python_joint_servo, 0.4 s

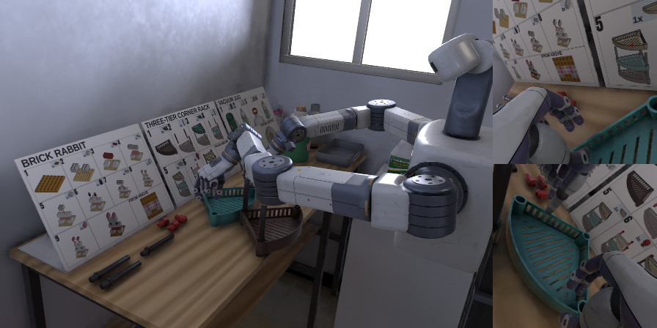R joints 89 48 -98 96 75 -47 24, 621 -175 72, 0 0 -100, 86 51 0, 30, tips 15 24 124, 24 70 125, 6 69 125, -10 40 66, -22 39 59. L joints 81 -4 -82 49 40 -95 96, 699 5 72, 0 0 -100, -70 -71 0, 30, tips 15 -24 125, 24 -70 126, 6 -69 125, -10 -40 66, -22 -39 60. Torso joints 655. Camera 32 1022 659, 44 -82 -36, -87 -49 6
right.servo_j([1.558, 0.834, -1.709, 1.671, 1.300, -0.819, 0.421])
right.gripper.move(0.030)
right.move_thumb(0.015, 0.024, 0.124)
right.move_index(0.024, 0.070, 0.125)
right.move_middle(0.006, 0.069, 0.125)
right.move_ring(-0.010, 0.040, 0.066)
right.move_little(-0.022, 0.039, 0.059)
left.servo_j([1.409, -0.068, -1.430, 0.856, 0.707, -1.658, 1.674])
left.gripper.move(0.030)
left.move_thumb(0.015, -0.024, 0.125)
left.move_index(0.024, -0.070, 0.126)
left.move_middle(0.006, -0.069, 0.125)
left.move_ring(-0.010, -0.040, 0.066)
left.move_little(-0.022, -0.039, 0.060)
torso.move(0.655)

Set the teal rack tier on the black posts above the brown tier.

right.servo_j([1.520, 0.829, -1.721, 1.656, 1.260, -0.782, 0.433])
right.move_little(-0.021, 0.039, 0.059)
left.servo_j([1.405, -0.087, -1.496, 0.811, 0.747, -1.603, 1.694])
left.gripper.move(0.031)
left.move_thumb(0.015, -0.023, 0.125)
left.move_index(0.024, -0.070, 0.125)
left.move_middle(0.005, -0.069, 0.125)
left.move_little(-0.021, -0.039, 0.060)
